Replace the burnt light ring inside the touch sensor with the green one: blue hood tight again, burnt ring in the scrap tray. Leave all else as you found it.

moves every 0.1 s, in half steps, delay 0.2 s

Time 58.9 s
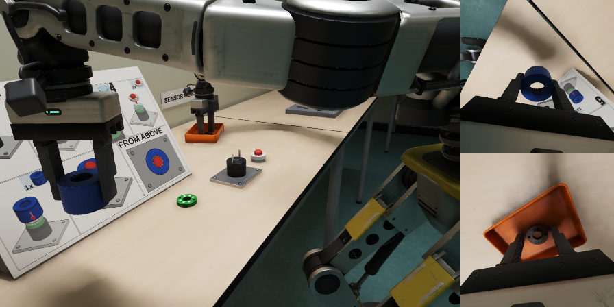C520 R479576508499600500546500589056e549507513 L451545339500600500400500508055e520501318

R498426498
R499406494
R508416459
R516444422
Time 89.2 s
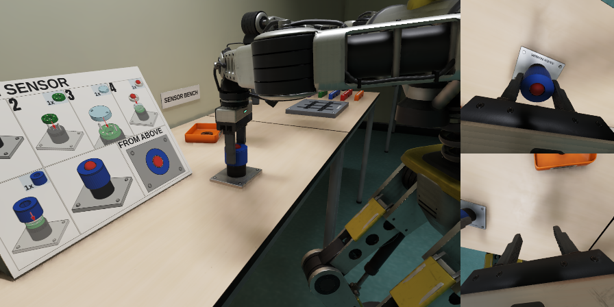C520 R519543480499600500504500600063e575498524 L503567422500600500452500412055e518506352

L498498500500560500500e500498498
hold
hold
L498498500500500500500
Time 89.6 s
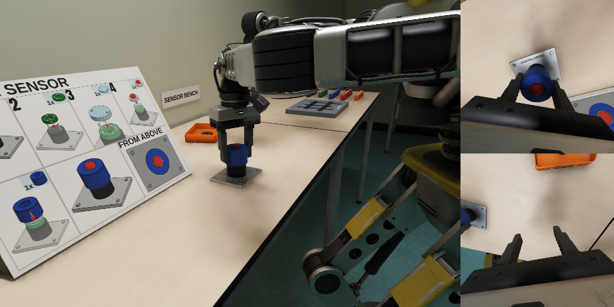C520 R520544480499600500504500600063e576498524 L503567422500600500409500458055e518506352

hold
L498498500500498500514
L498498500500496500513
L498498500500490500500
L500500500500456500500
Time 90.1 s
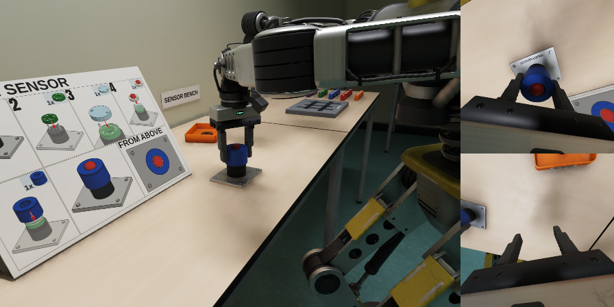C520 R520544480499600500504500600063e576498524 L502567422500600500409500459057e518506352

L502502500500418500500
L502502500500404500500e500500498
L500500500500402500500e500498500
L500498500500400500500e500502498
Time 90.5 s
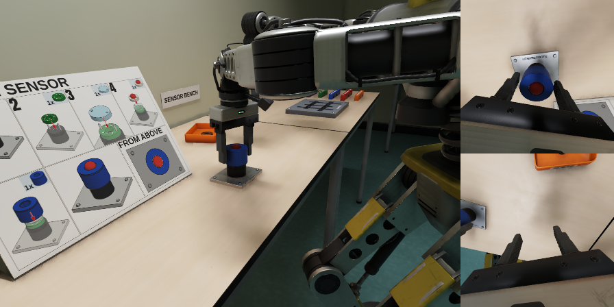C520 R520544480499600500504500600063e576498524 L502566422500600500428500431068e518506352

L500500500500400500500e500504498
L500500500500402500500e500502500
L500500500500402500500e500502500
L500500500500402500500e500504500
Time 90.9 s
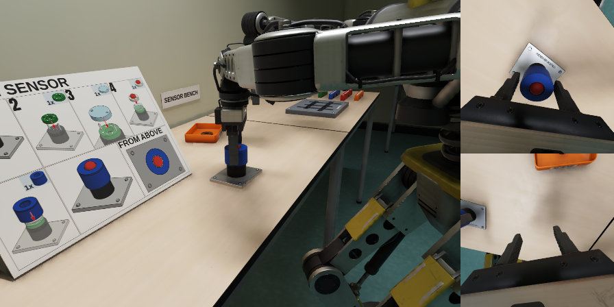C520 R520544480499600500504500600063e576498524 L503566422500600500495500400068e518507352

L500500500500402500500e500504500
L500500500500400500500e500504500
L500500500500400500500e500504500
L500500498500402500500e500504500
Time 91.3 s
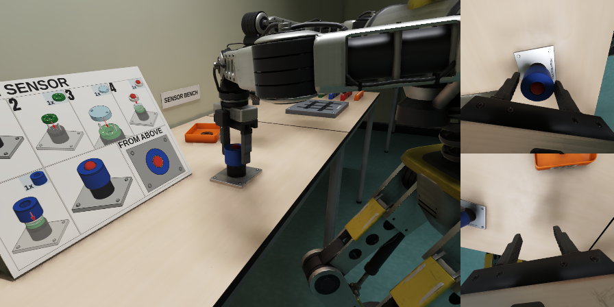C520 R520544480499600500504500600063e576499524 L503566422500600500565500424068e518507352

L500500498500402500500e500504500
L500500500500402500500e500504500
L500500502500400500500e502506502
L500498502500400500500e502506500
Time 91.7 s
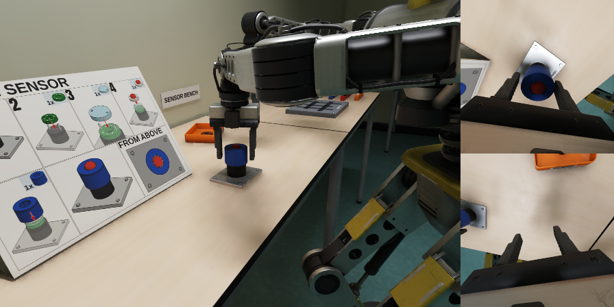C520 R520543480499600500504500600063e575499524 L502566422500600500600500490068e518508351

L502500500500402500500e502506500
L500502498500402500500e500506498
L500500500500402500500e500506498
L500500500500400500500e500506500
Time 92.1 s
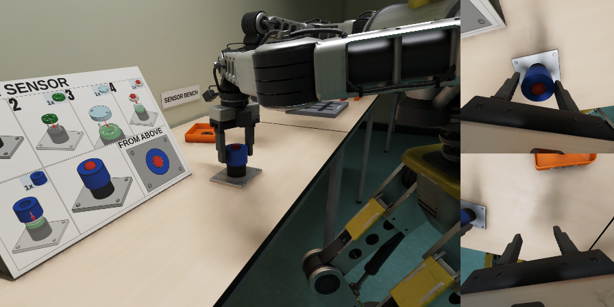C520 R520544480499600500504500600063e576498524 L502566422500600500579500562068e518510352

L500500500500400500500e500504500
L500500500500402500500
L500500500500408500477
L500500500500440500500
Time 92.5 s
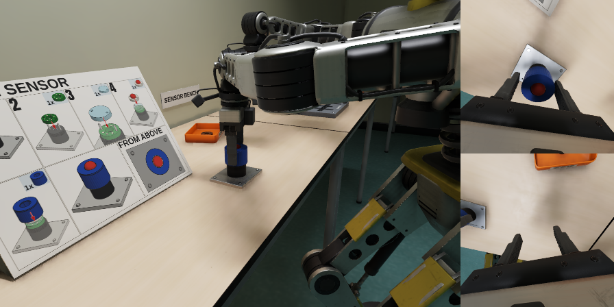C520 R520544480499600500504500600063e575499524 L502566422500600499514501599068e518511352

L500500500500474500500
hold
hold
L500500498500500500500
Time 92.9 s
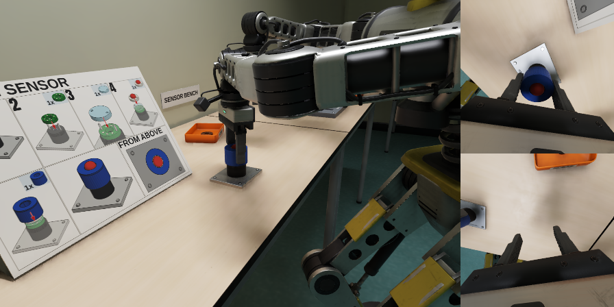C520 R520544480499600500504500600063e575499524 L502566422500600500467500595055e519512352

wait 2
L500500498500544500500
L500500498500586500500
L500500498500600500500e498488498
L500500498500602500500e498486498
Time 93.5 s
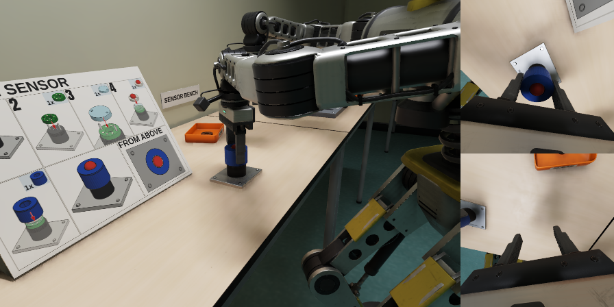C520 R520544480499600500504500600063e575499524 L502566422500600500479500598055e519512352

L500500498500602500500
L500500498500602500500
L500500498500602500500
L500500498500602500500
